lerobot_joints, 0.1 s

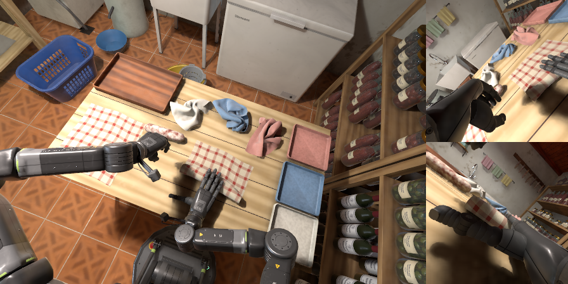R joints 64 14 -111 112 -7 -103 111, 417 1 -25, 49 -4 -87, 87 -6 49, 96, tips 123 5 32, 27 146 94, 4 153 102, -18 150 91, -40 127 80. L joints 105 58 -107 121 63 -58 57, 460 196 133, 0 0 -100, -96 26 0, 26, tips 15 -26 124, 21 -67 125, 4 -67 125, -12 -68 122, -28 -69 109. Torso joints 329. Base. Camera 271 -4 858, 39 5 -92, 33 -94 9
{"right_j1.pos": 64.0, "right_j2.pos": 14.1, "right_j3.pos": -111.4, "right_j4.pos": 111.6, "right_j5.pos": -7.1, "right_j6.pos": -103.1, "right_j7.pos": 111.3, "right_grip.pos": 100, "right_thumb_x.pos": 122.9, "right_thumb_y.pos": 4.9, "right_thumb_z.pos": 31.9, "right_index_x.pos": 26.6, "right_index_y.pos": 145.9, "right_index_z.pos": 93.9, "right_middle_x.pos": 4.1, "right_middle_y.pos": 153.5, "right_middle_z.pos": 101.8, "right_ring_x.pos": -18.4, "right_ring_y.pos": 150.1, "right_ring_z.pos": 90.8, "right_little_x.pos": -40.4, "right_little_y.pos": 127.2, "right_little_z.pos": 79.6, "left_j1.pos": 105.4, "left_j2.pos": 57.7, "left_j3.pos": -107.5, "left_j4.pos": 120.6, "left_j5.pos": 62.9, "left_j6.pos": -57.9, "left_j7.pos": 57.3, "left_grip.pos": 27, "left_thumb_x.pos": 15.3, "left_thumb_y.pos": -25.8, "left_thumb_z.pos": 124.3, "left_index_x.pos": 21.1, "left_index_y.pos": -67.4, "left_index_z.pos": 125.5, "left_middle_x.pos": 3.7, "left_middle_y.pos": -66.8, "left_middle_z.pos": 125.2, "left_ring_x.pos": -12.5, "left_ring_y.pos": -68.0, "left_ring_z.pos": 121.5, "left_little_x.pos": -28.0, "left_little_y.pos": -69.5, "left_little_z.pos": 109.2, "t1.pos": 329.1, "forward.pos": 0.0, "left.pos": 0.0, "turn_left.pos": 0.0}

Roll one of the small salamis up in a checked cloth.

{"right_j1.pos": 64.9, "right_j2.pos": 15.1, "right_j3.pos": -110.2, "right_j4.pos": 108.7, "right_j5.pos": -5.2, "right_j6.pos": -98.1, "right_j7.pos": 110.9, "right_grip.pos": 100, "right_thumb_x.pos": 122.9, "right_thumb_y.pos": 5.3, "right_thumb_z.pos": 31.5, "right_index_x.pos": 26.7, "right_index_y.pos": 142.8, "right_index_z.pos": 97.2, "right_middle_x.pos": 4.2, "right_middle_y.pos": 153.2, "right_middle_z.pos": 102.1, "right_ring_x.pos": -18.4, "right_ring_y.pos": 150.1, "right_ring_z.pos": 91.8, "right_little_x.pos": -40.3, "right_little_y.pos": 125.7, "right_little_z.pos": 82.1, "left_j1.pos": 105.3, "left_j2.pos": 57.7, "left_j3.pos": -107.5, "left_j4.pos": 120.5, "left_j5.pos": 62.9, "left_j6.pos": -57.9, "left_j7.pos": 57.2, "left_grip.pos": 27, "left_thumb_x.pos": 15.3, "left_thumb_y.pos": -25.9, "left_thumb_z.pos": 124.3, "left_index_x.pos": 21.1, "left_index_y.pos": -67.5, "left_index_z.pos": 125.5, "left_middle_x.pos": 3.7, "left_middle_y.pos": -66.5, "left_middle_z.pos": 124.8, "left_ring_x.pos": -13.0, "left_ring_y.pos": -67.7, "left_ring_z.pos": 121.5, "left_little_x.pos": -27.9, "left_little_y.pos": -69.5, "left_little_z.pos": 109.2, "t1.pos": 329.3, "forward.pos": -0.1, "left.pos": 0.0, "turn_left.pos": 0.0}
